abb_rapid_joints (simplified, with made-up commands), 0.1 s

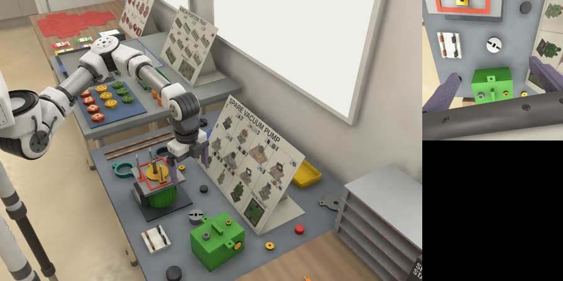R joints -36 106 91 117 76 82 -6, 635 -169 219, 0 1 -100, 96 27 0, 110. Torso joints 684. Base. Camera 314 -945 953, 36 71 -60, 88 -48 -3
MoveAbsJ [-36.2,105.9,90.7,117.4,76.0,82.5,-5.7], v10, fine, tool0;
g_MoveTo 110.0;
Set_torso [684.1];
Set_base [0.0,0.0,0.0];

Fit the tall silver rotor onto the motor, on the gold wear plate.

MoveAbsJ [-33.7,102.8,96.5,117.0,81.7,78.7,-7.6], v300, fine, tool0;
Set_base [0.1,0.0,0.0];
